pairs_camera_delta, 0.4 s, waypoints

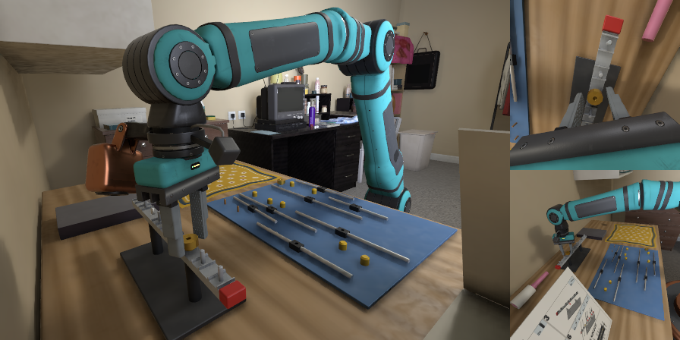R -93 95 379, 4 96 26, -43 25 -87, 41. Base. Camera 303, -3 -96 -27

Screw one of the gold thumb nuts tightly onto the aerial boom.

position x=-1 y=+0 z=+0 rotation rx=-1.1 ry=-34.5 rz=-9.7 | base forward=+0 left=+0 turn_left=+0.0
